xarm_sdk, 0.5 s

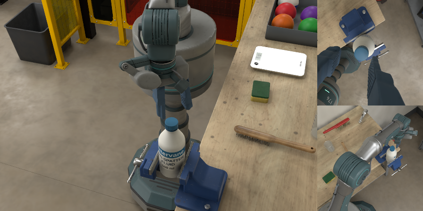R 615 180 310, 0 0 -100, 68 -74 0, 56. Camera 1278 435 980, -68 -28 -67, -35 94 -3
arm.set_servo_cartesian([615.5, 179.9, 310.1, 179.9, 0.1, 42.5])
arm.set_gripper_position(529)

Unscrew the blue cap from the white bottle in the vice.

arm.set_servo_cartesian([615.2, 178.9, 309.2, 179.9, 0.0, 40.4])
